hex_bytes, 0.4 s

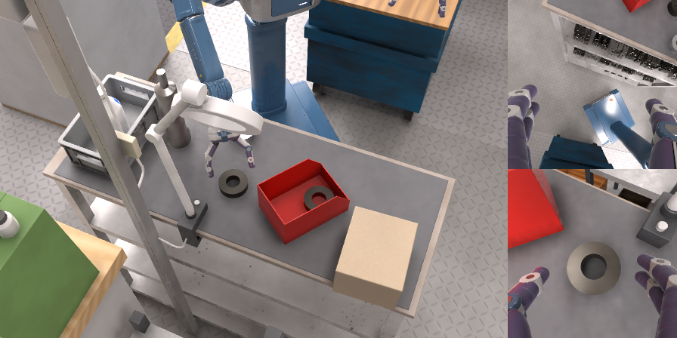R -141 1434 938, 13 79 -60, -98 1 -20, 107, tips 0 -62 146, 12 62 147, -12 61 147. L 419 1172 1311, -20 92 -33, -98 -16 15, 126, tips 0 75 145, 12 -74 147, -12 -74 147. Camera 2531, -4 84 54, 100 5 0

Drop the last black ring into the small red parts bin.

73A8039F88147EE804253800800800800800800800800800800800800800800800000800800800800800800800800800
